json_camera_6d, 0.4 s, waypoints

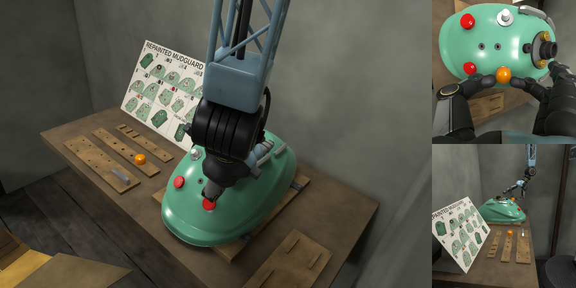R 35 65 676, 7 33 94, 61 -76 22, 25, tips 0 -27 158, 30 97 175, 0 21 158, -30 107 171. Base. Camera 626, 7 -82 -57
{"arm": {"position": [0.035, 0.065, 0.676], "rotation": [-0.792, -0.556, 0.252, 0.607, -0.763, 0.224], "gripper": 0.025, "thumb": [0.000, -0.027, 0.158], "index": [0.030, 0.097, 0.175], "middle": [0.000, 0.021, 0.158], "ring": [-0.030, 0.107, 0.171]}, "base": [0.000, 0.000, 0.000]}

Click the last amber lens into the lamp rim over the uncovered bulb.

{"arm": {"position": [0.035, 0.062, 0.669], "rotation": [-0.792, -0.556, 0.250, 0.607, -0.763, 0.225], "gripper": 0.020, "thumb": [0.000, -0.024, 0.158], "index": [0.030, 0.125, 0.157], "middle": [0.000, 0.019, 0.160], "ring": [-0.030, 0.124, 0.157]}, "base": [0.000, 0.000, 0.001]}
